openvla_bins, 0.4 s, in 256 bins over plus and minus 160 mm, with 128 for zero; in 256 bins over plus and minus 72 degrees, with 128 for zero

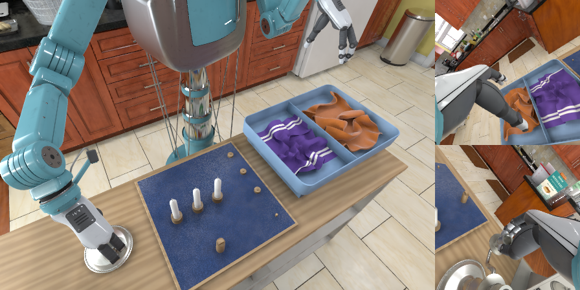R -230 210 515, -2 65 76, 71 55 -45, 19, tips 15 32 123, 25 65 125, 7 67 124. L 310 -271 693, -2 66 75, -69 -55 46, 96, tips 15 12 123, 21 -106 124, 4 -106 125. Base. Camera 713, 2 -66 -75

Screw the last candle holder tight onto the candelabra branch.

128 127 129 127 179 187 11 128 126 129 128 129 128 127 128 128 128 128 128 128 128 128 255 128 128 128 128 128 128 128 128 128 128 128 128
